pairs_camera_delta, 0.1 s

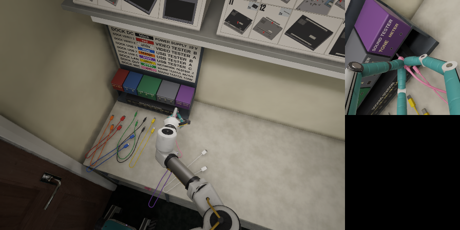R 22 -6 1052, 16 -36 92, -14 91 38, 1, tips 0 -3 198, 9 4 199, -8 3 200. Base. Camera 1097, 1 -47 -88

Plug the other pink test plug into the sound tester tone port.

position x=+2 y=-12 z=+9 rotation rx=+0.1 ry=+0.1 rz=+0.0 thumb thumb_x=+0 thumb_y=+2 thumb_z=-1 index index_x=-18 index_y=-4 index_z=-7 middle middle_x=+19 middle_y=-3 middle_z=-7 | base forward=+0 left=+0 turn_left=+0.0
